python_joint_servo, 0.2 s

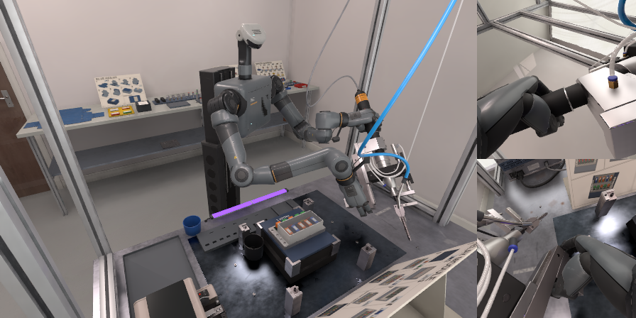R joints 27 24 -26 96 30 -78 111, 657 -104 96, 19 75 -63, 50 -63 -60, 61, tips 14 14 123, 28 92 125, 6 91 125, -14 43 56. L joints 35 14 -42 100 -53 -87 43, 633 110 316, 58 61 -54, -69 2 -73, 0, tips 17 -32 121, 24 -47 123, 6 -47 121, -13 -46 119. Torso joints 672. Base. Camera 686 -997 692, -50 73 -47, 83 55 -3
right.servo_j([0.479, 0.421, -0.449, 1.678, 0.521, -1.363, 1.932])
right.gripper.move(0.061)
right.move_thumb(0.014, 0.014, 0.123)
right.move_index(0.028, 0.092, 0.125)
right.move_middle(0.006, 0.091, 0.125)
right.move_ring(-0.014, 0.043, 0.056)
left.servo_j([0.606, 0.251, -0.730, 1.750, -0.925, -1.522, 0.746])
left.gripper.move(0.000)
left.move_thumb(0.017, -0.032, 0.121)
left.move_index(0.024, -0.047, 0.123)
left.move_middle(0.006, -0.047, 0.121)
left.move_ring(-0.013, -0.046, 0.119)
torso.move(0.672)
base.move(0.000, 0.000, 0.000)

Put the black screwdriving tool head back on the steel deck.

right.servo_j([0.538, 0.444, -0.476, 1.646, 0.553, -1.404, 1.849])
right.gripper.move(0.046)
right.move_thumb(0.019, 0.041, 0.119)
right.move_index(0.027, 0.073, 0.124)
right.move_middle(0.006, 0.072, 0.122)
right.move_ring(-0.013, 0.043, 0.057)
left.servo_j([0.587, 0.202, -0.704, 1.748, -0.939, -1.609, 0.758])
left.move_thumb(0.020, -0.056, 0.113)
left.move_index(0.023, -0.035, 0.117)
left.move_ring(-0.013, -0.045, 0.119)
torso.move(0.673)
